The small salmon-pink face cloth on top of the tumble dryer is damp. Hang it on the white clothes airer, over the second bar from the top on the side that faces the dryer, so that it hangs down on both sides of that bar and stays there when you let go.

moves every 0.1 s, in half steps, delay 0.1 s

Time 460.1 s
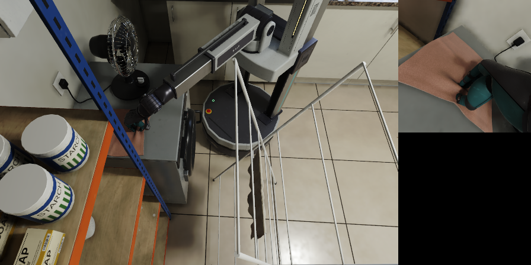C561 R421761402500600500400500507020t515527622i521560622m504564623r488559620l472562607e465711423

Rt500506500i500495499m500496500r500494500l500498500
Rt500506500m500496500r500494500l500497500
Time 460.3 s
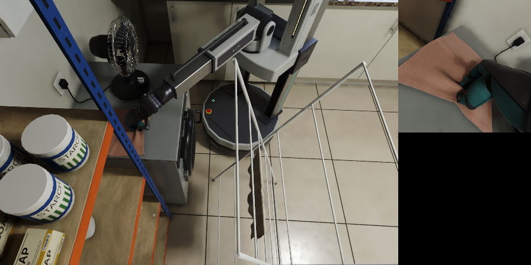C561 R421761402500600500400500507016t515529622i521559622m504561623r488556620l472561607e465711423

Rt500506500i500495499m500495500r500494500
Rt500506500i500495499r500495500
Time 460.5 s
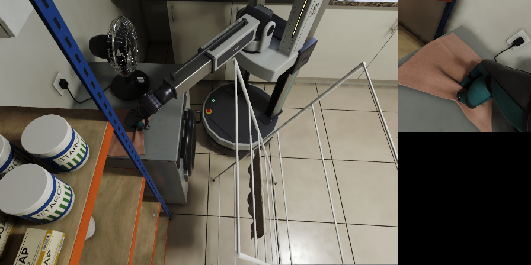C561 R421761402500600500400500507010t515532622i521556621m504559622r488552620l472559607e465711423

Rt500506500m500496501l500498500
Rt501500500i500496499m500496501l500498500
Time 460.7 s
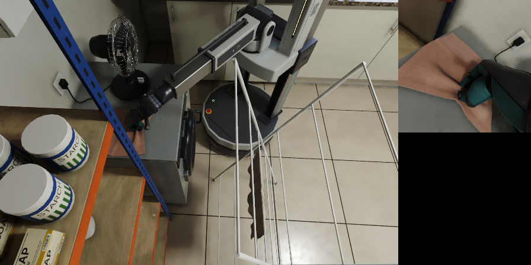C561 R421761402500600500400500507006t514534622i521554621m504556623r488549620l472558607e465711423

Ri500495498m500495500l500497500
Rm500494499l500497499
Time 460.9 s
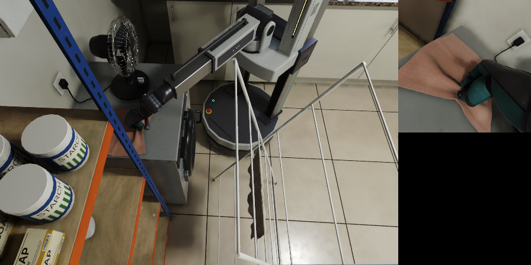C561 R421761402500600500400500507004t515534623i521553621m504553623r488548620l472557607e465711423

R500510500t500504499i500499500m500499499l500495499
Rt502518494i499494498m500497498l500495499
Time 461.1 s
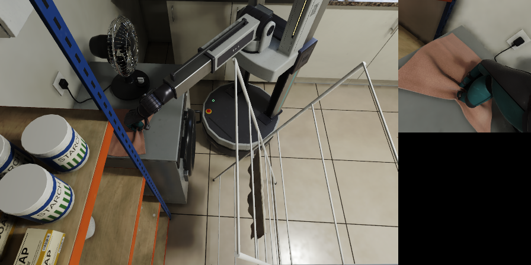C561 R421761402500600500400500507003t515533622i522551620m504550623r488548620l472554607e465711423

Rt504531486i498486494m500493496
R500506500t506539478i498481490m501490494
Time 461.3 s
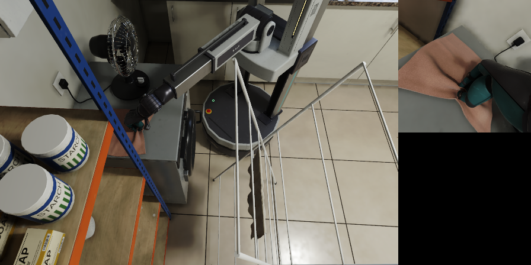C561 R421761402500600500400500507001t515535622i521552620m504551622r488548620l472551606e465711423

R498490499t506538478i497480490m501489494
R498470499m500488494
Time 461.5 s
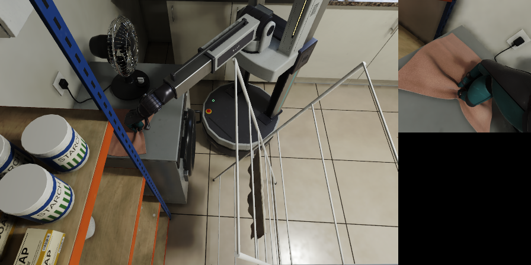C561 R421761402500600500400500507000t515537621i523551620m506551622r488548620l472550606e465711423

R500448500
R503432499
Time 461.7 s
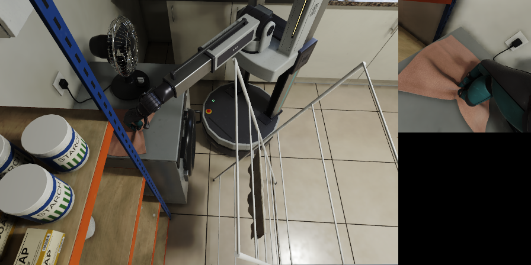C561 R421757402500600500400500507000t515538621i522552620m508551623r488548620l472550606e465709423

R505420498t506537478
R506410496
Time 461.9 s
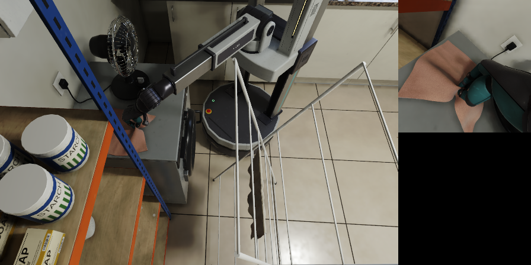C561 R421750402500600500400500507000t515538622i522552620m508551623r488548620l472550606e466703423

R509402496m497488494
R513396496499498502500
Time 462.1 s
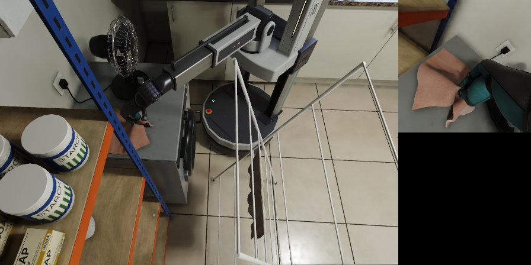C561 R422740402500600500400500507000t515538622i522552620m508551623r488548620l472550606e466695422

R521394493499496502500t506537478m499487494
R529394492500494504500i498478489
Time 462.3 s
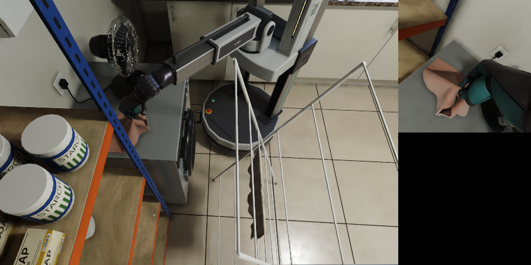C561 R424729401499600500400499506000t514538621i521552620m502550623r488548620l472550606e468686422

R535396489499494506500
R541398489499492506500
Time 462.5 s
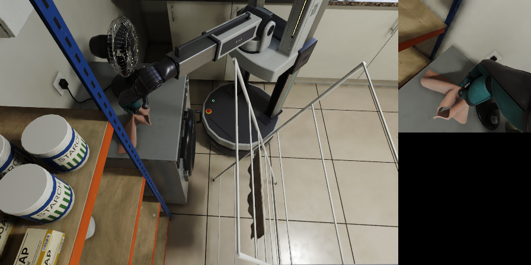C561 R428718400497600500400497504000t514538622i521553620m502550623r488548620l472550606e471677422

R544402489501490507500i498478489
R549402487500488509500
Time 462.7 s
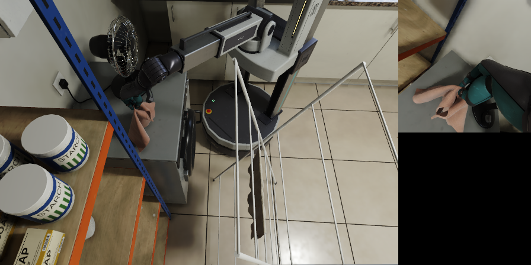C561 R432707399495600499400495501000t514538622i521553620m502550623r488548620l472550606e476668422

R552404486500488509500
R552406486500488509500
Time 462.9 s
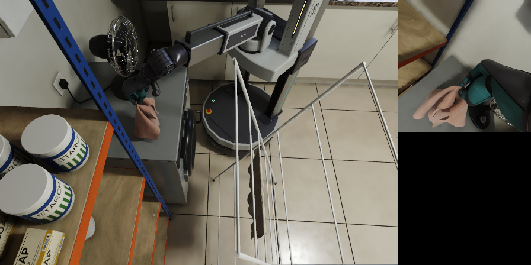C561 R438697398491600499400491497000t515539622i521553620m502550623r488548620l472550606e481660422

R552406486499488511500
R552404486499488511500t506537478
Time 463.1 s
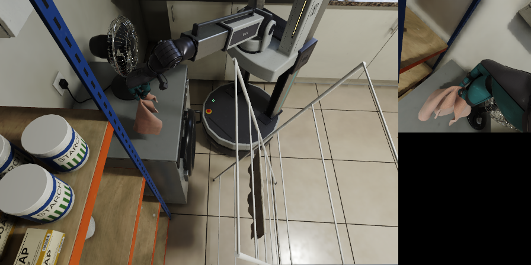C561 R443687396488599498401488492000t515539622i521553620m502550623r488548620l472550606e487653422

R551404488499488511500
R549408487500488509500
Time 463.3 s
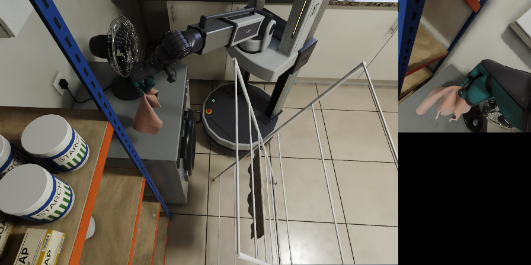C561 R449677395484599497402484488000t515539622i521553621m502550623r488548620l472550606e494645422

R547414488498490508500
R542422488498490508500
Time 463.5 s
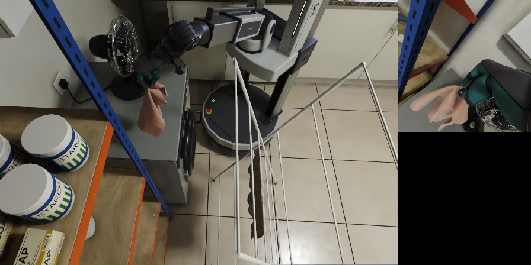C561 R454667393480598497403480484000t515539622i522553621m502550623r488548620l472550606e499638422

R533440492499492506500
R521458495500494504500
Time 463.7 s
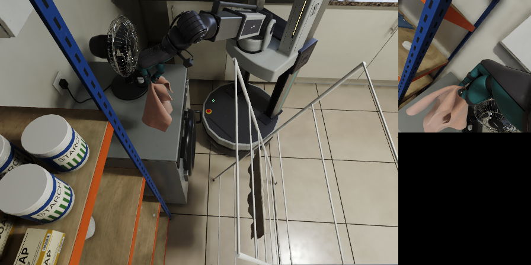C561 R459659392478597495405477481000t515539622i522553621m502550623r488548620l472550606e504632422

R508480497
hold
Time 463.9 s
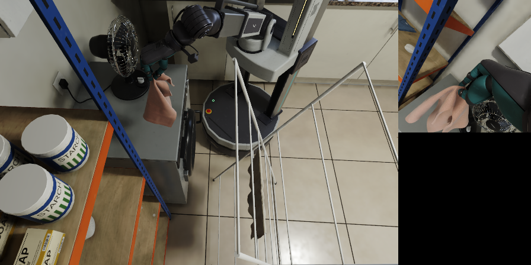C561 R461655392476597495405476479000t515539622i522553621m502550623r488548620l472550606e507628422

hold
hold
